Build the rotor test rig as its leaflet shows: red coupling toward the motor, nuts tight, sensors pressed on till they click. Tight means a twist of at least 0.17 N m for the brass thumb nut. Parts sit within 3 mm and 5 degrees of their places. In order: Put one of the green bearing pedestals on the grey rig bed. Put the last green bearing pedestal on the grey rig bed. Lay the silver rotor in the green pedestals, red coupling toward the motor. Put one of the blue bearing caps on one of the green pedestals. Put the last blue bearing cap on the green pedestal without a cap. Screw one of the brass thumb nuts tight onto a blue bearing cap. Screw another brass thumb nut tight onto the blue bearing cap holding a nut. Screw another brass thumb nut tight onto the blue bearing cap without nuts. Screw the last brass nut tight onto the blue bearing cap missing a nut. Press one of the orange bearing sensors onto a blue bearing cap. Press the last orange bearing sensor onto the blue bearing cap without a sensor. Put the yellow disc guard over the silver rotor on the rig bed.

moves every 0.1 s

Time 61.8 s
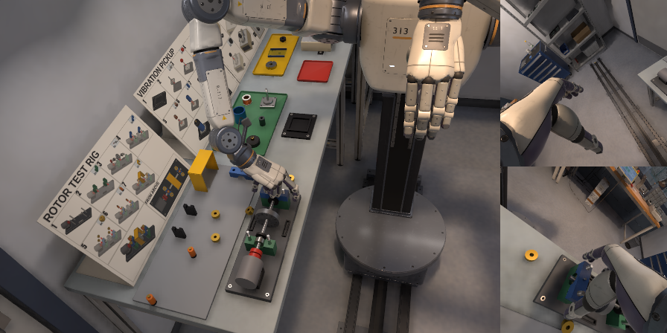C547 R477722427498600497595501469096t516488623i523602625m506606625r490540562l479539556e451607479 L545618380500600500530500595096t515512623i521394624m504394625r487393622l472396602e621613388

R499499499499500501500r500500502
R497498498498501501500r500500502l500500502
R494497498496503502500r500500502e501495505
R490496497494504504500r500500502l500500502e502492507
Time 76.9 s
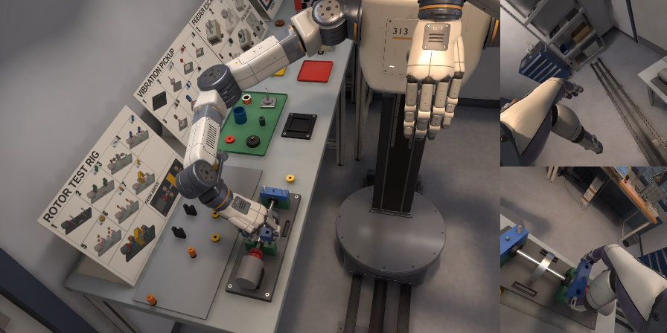C547 R465714391500600500596500470072t516505625i523593627m506592625r490542556l478542551e448663475 L545618380500600500530500595096t515512623i521394624m504394625r487393622l472396602e621614388

R500507500
R501506500
R501506500
R500506500
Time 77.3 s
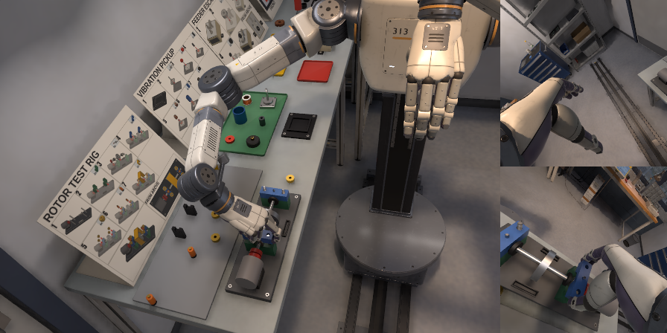C547 R465717391500600500596500470072t516505625i523593627m506592625r490542556l478542551e449664475 L545618380500600500530500595096t515512623i521394624m504394625r487393622l472396602e621614388

R500506500
R500505500
R500505500
R500506500
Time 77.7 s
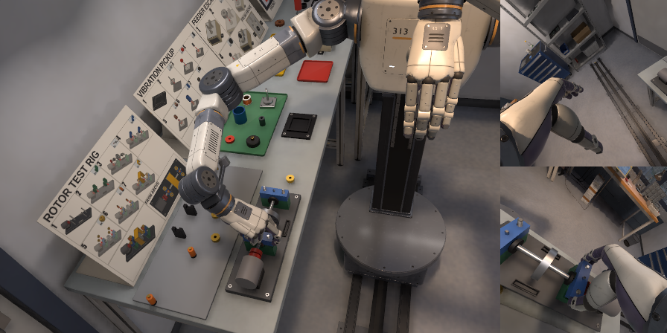C547 R465719391500600500596500470072t516505625i523593627m506592625r490542556l478542551e449665475 L545618380500600500530500595096t515512623i521394624m504394625r487393622l472396602e621614388

R500506500
R500506500
R500506500t500535495i500490501r500501500
R500505500
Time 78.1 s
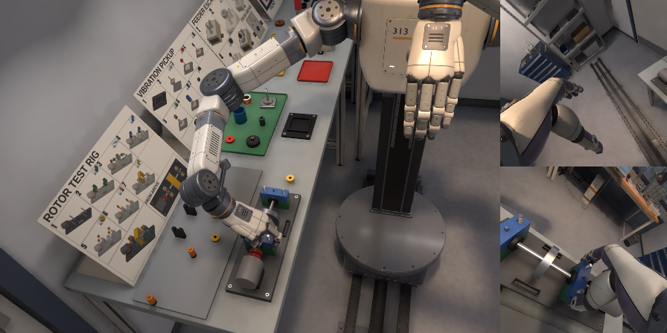C547 R465722391500600500596500470072t516505625i524593627m506592625r490543556l478542551e449666474 L545618381500600500530500595096t515512623i521394624m504394625r487393622l472396602e621614388

hold
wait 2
R499500499
hold
hold
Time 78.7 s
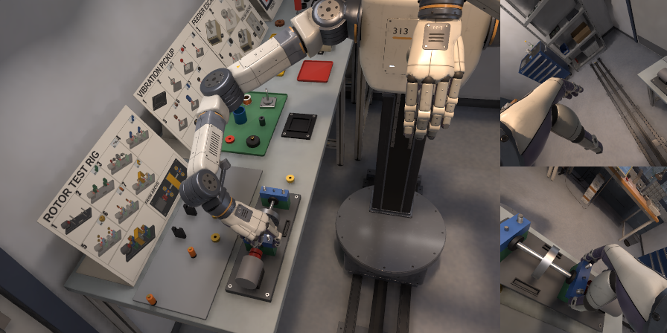C547 R465721391500600500596500470072t516505625i524593627m506592625r490543556l478542551e449666474 L545619381500600500530500595096t515512623i521394624m504394625r487393622l472396602e621614388

R500501500
R500500500
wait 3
Rt500533495i500491501
R500501500t500516500i500496501m500489500
R500503500t500499500i500501500m500500501
Rt500498500i500502500m500502500
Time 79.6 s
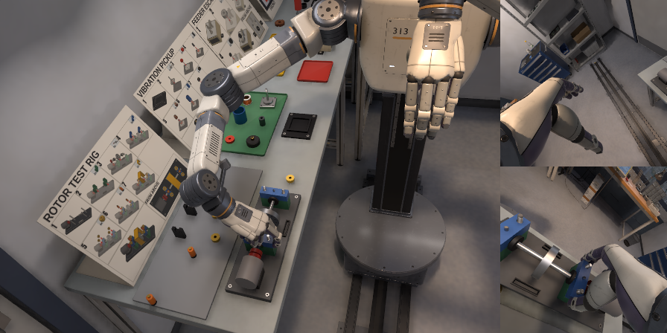C547 R465722391500600500595500470076t515503625i524595627m506593626r490543556l478542551e449666474 L545618381500600500530500595096t515512623i521394624m504394625r487393622l472396602e621614388

R500503501t500496500i500503500m500504500
Rt500491500i500506499m500506500r500499502l500499502
Rt500491500i500507498m500505500r500497504
R500500500t500495499i500508497r500498506l501498505
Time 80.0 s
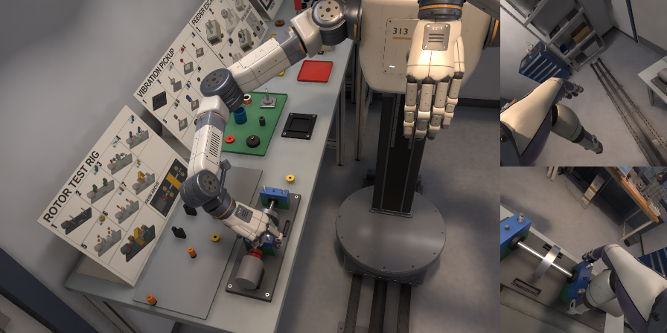C547 R465722391500600500596500470092t515494625i524603625m506599626r490541559l478541553e449667475 L545618380500600500530500595096t515512623i521394624m504394625r487393622l472396602e621614388

Ri500503499r500499504l501499503
Ri500498501
Ri500499500r500500502l501499503
Ri500499500
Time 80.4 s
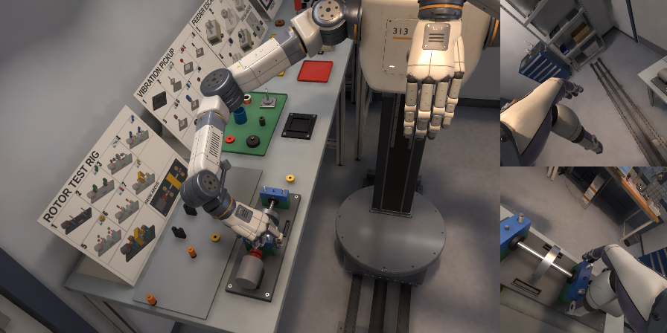C547 R465722391500600500596500470091t515494624i524601626m506600626r490540563l479539557e449667475 L545618380500600500530500595096t515512623i521394624m504394625r487393622l472396602e621614388

R500499500i500498500r500500502
R500492500r500500502l500500502
R500481500r500500502
R498470500
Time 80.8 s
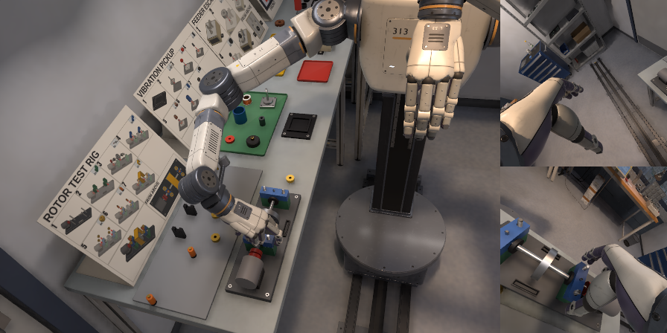C547 R465718391500600500596500470090t515494624i524599626m506600626r490540566l479539559e449666475 L545618380500600500530500595096t515512623i521394624m504394625r487393622l472396602e621614388

R496463501500501500500
R483470504500504500500
R467487509500508500500
R453505513500511500500
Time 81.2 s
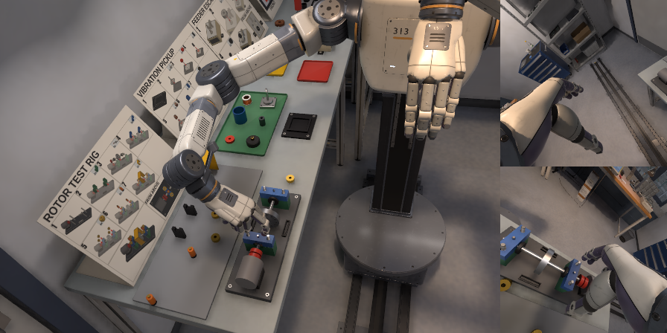C547 R456708394500600500593500463090t515494624i524599626m506600626r490540566l479539560e447661477 L545618380500600500530500595096t515512623i521394624m504394625r487393622l472396602e621614388

R448515514500512500500e495497512
R448521514500512500500
R448523513500512500500
R460528511500509500500
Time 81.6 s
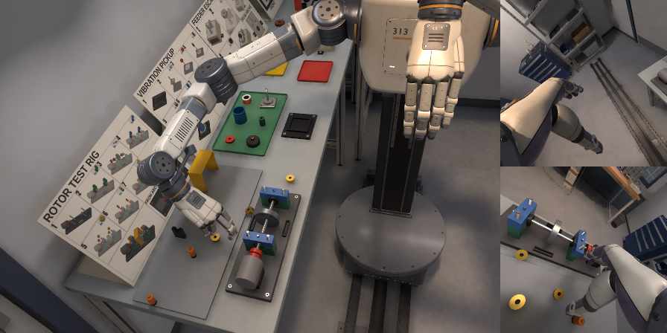C547 R435717399500600500586500449090t515494624i524599626m506600626r490540566l479539560e446662481 L545618381500600500530500595096t515512623i521394624m504394625r487393622l472396602e621614388

R476533506500505500500
R491533502
R498524500
R500513500
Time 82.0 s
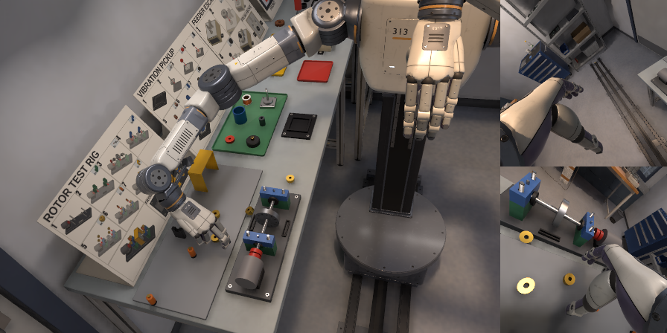C547 R431728400501600500584499446090t515494624i524599626m506600626r490540566l479539560e448666479 L545619380500600500530500595096t515512623i521394624m504394625r487393622l472396602e621614388

R500505500
hold
R500500500
hold
Rt500509501i500494500m500493500
R502502502t500514501i500489500m500489500
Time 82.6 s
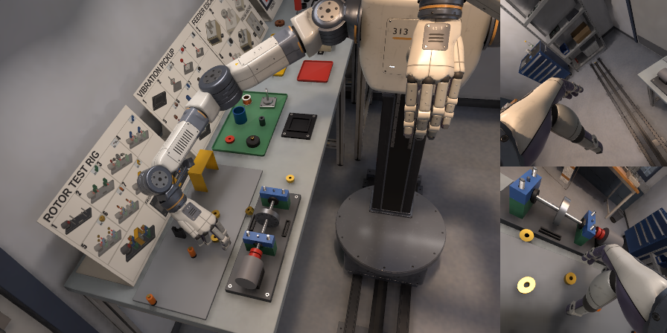C547 R431729400500600500584500446087t515496624i524598626m506598626r490540566l479539560e448667479 L545618380500600500530500595096t515512623i521394624m504394625r487393622l472396602e621614388

R503503504t500513500i500490500m500489500
R503504504500501500500t500509500i500490500m500488500
R502503504t499509500i500490500m500488500
R502504504t499510500i500490500m500488500
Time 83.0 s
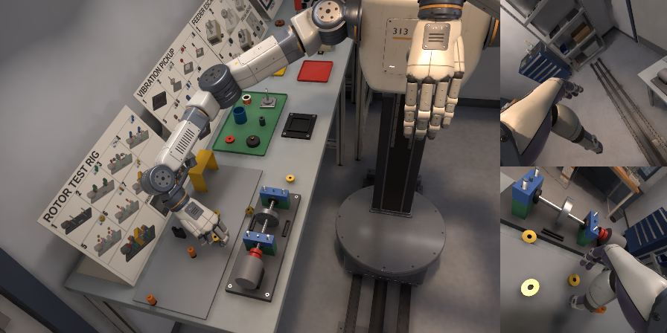C547 R433730402500600500584500446057t515511625i524583626m506582626r490540566l479539560e447667481 L545618381500600500530500595096t515512623i521394624m504394625r487393622l472396602e621614388

R502504504t500509500i500490500m500495500
R503505503t500502500i500494500m500495500
R501505501t500503500
R500506500t500504499i500497499m500496499
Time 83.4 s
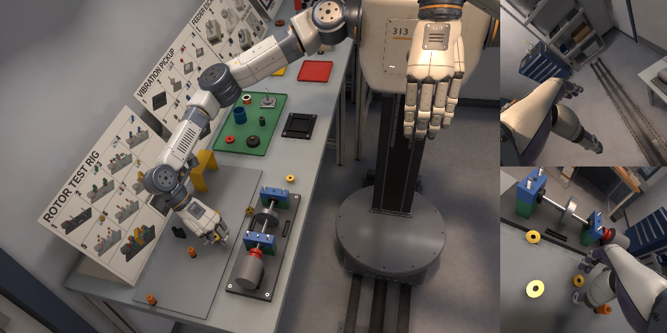C547 R433732403500600500584500446041t515518625i524574626m506574626r490540566l479539560e447668483 L545618381500600500530500595096t515512623i521394624m504394625r487393622l472396602e621614388

R500506500t500502500i500499500m500499500
R500506500
R500506500t500499500i500501500m500501500
R500507500
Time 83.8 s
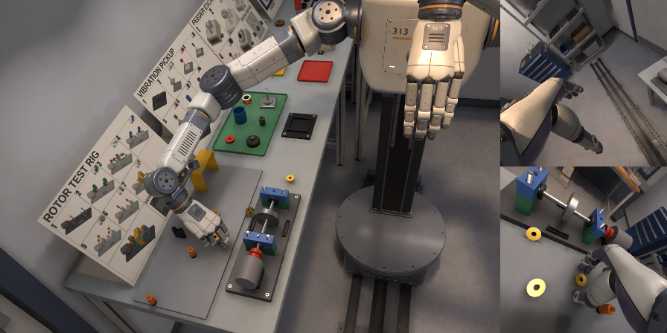C547 R433734403500600500584500446038t515520625i524573626m506573625r490540566l479539560e448669482 L545618380500600500530500595096t515512623i521394624m504394625r487393622l472396602e621614388

R500507500
R500500500
hold
hold
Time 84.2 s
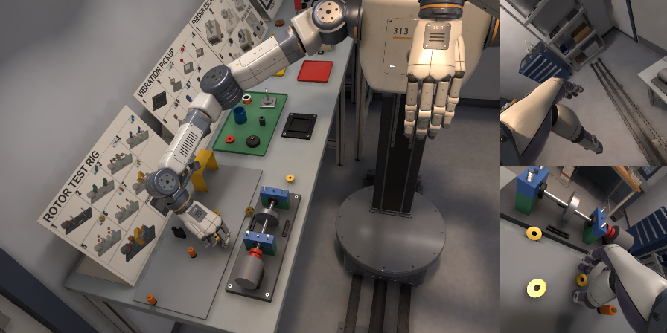C547 R433735403500600500584500446039t515520624i524573625m506574625r490540566l479539560e448669482 L545618381500600500530500595096t515512623i521394624m504394625r487393622l472396602e621614388

hold
hold
hold
R500499500
